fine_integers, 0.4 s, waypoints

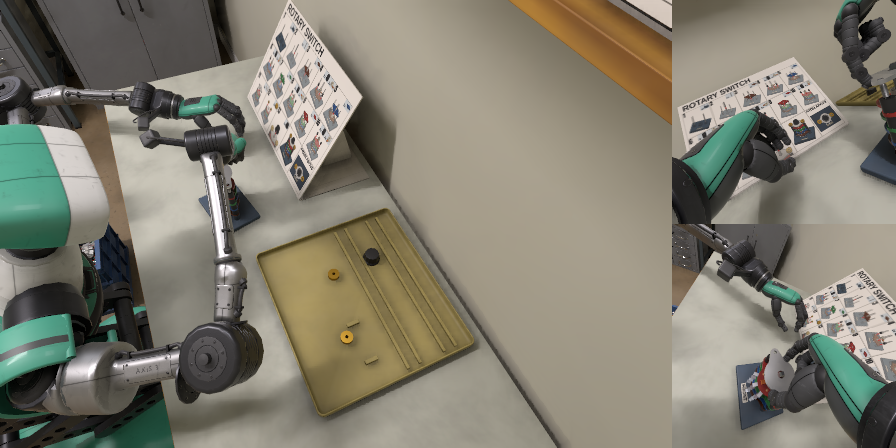R 493 66 134, -11 7 -99, 45 89 1, 32, tips 16 16 125, 15 80 126, 7 45 63, -10 43 56, -22 42 51. L 569 224 78, 50 -43 -75, -75 22 -63, 20, tips 15 -30 124, 21 -64 125, 4 -65 125, -12 -65 122, -27 -67 109. Base. Camera 432 -577 806, 27 51 -82, 89 -45 2
49275,6629,13423,-6945,-29321,-676,3167,1587,1570,12470,1526,8002,12556,670,4471,6311,-989,4330,5566,-2163,4153,5060,56942,22404,7793,-15546,22979,-10139,1970,1478,-2952,12430,2097,-6386,12525,406,-6458,12490,-1244,-6497,12166,-2736,-6706,10932,0,0,0

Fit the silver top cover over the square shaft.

49366,6572,13222,-7085,-29307,-663,1664,1651,2689,12289,1624,6891,12379,671,4479,6312,-1002,4358,5551,-2121,4154,5055,56901,22377,7856,-15543,22978,-10140,2001,1511,-3027,12358,2096,-6401,12529,408,-6318,12392,-1246,-6518,12169,-2732,-6704,10934,20,-6,3
